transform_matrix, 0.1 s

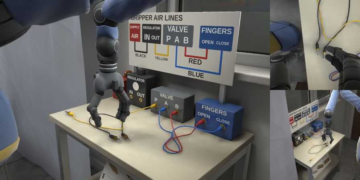R 519 -199 86, 0 1 -100, 89 -46 0, 72, tips 0 -48 176, 15 46 178, -15 46 178. Camera -191 -627 447, 87 40 -29, 42 -91 -1
matrix: 0.459 0.888 0.005 0.519 0.888 -0.459 0.008 -0.199 0.009 0.001 -1.000 0.086; gripper: 0.072; thumb: 0.000 -0.048 0.176; index: 0.015 0.046 0.178; middle: -0.015 0.046 0.178

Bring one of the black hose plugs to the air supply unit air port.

matrix: 0.278 0.961 0.003 0.503 0.961 -0.278 0.009 -0.196 0.010 0.000 -1.000 0.067; index: 0.015 0.046 0.177
